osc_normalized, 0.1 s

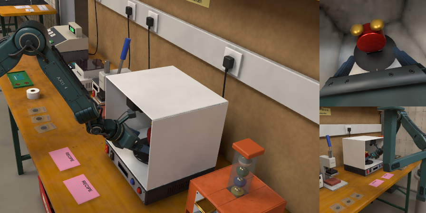R 598 -138 130, 83 0 -56, 0 -100 0, 110. Camera 91 -960 798, 49 73 -48, 85 -52 8

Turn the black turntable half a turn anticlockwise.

[-0.002, 0.020, -0.003, 0.005, 0.009, 0.000, -0.27]
